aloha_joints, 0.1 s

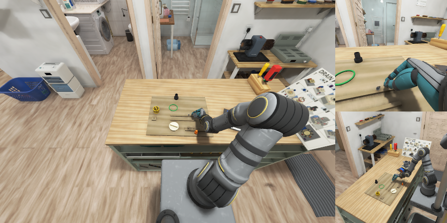R joints 45 28 30 141 -18 -38 45, 475 -14 45, 43 54 -73, 81 -58 5, 0, tips 13 34 105, 14 43 106, 5 37 58. Torso joints 593. Base. Head 0 53. Camera 14 158 677, 60 0 -80, 0 -100 0
[0.789, 0.490, 0.530, 2.455, -0.315, -0.665, 0.777, 0.00, 0.013, 0.034, 0.105, 0.014, 0.043, 0.106, 0.005, 0.037, 0.058, 0.593, 0.000, 0.000, 0.000, -0.001, 0.924]

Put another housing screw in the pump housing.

[0.621, 0.377, 0.478, 2.437, 0.017, -0.478, 0.653, 0.00, 0.013, 0.039, 0.104, 0.014, 0.039, 0.105, 0.005, 0.037, 0.059, 0.593, 0.000, 0.000, 0.000, 0.001, 0.924]
